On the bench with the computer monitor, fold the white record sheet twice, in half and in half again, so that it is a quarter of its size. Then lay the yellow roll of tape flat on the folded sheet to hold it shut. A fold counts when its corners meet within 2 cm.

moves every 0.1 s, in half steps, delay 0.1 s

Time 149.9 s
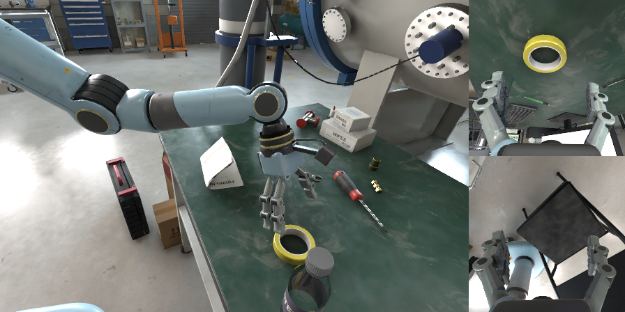C536 R471602190500600500464500407104e397547217 L535598336530590469572500569104e439552364

L505548487
L505540493
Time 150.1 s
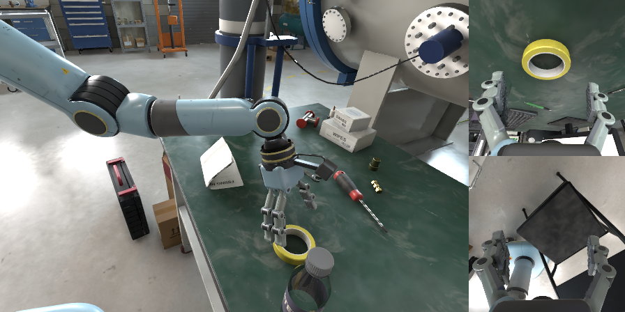C536 R471602189500600500464500407104e397547217 L535604334530590469572500569104e440552361

L503536495
L501534496
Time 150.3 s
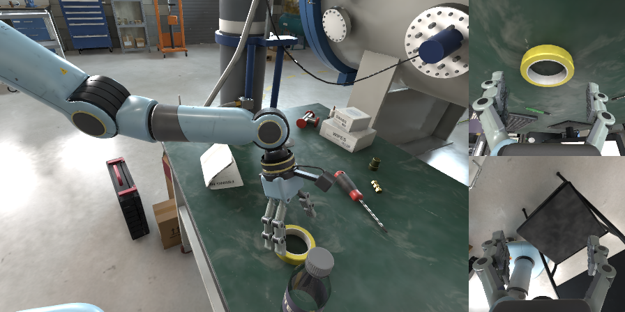C536 R471602190500600500464500407104e397547217 L536609333530590469572500569104e441551359

L502532498
L502518500
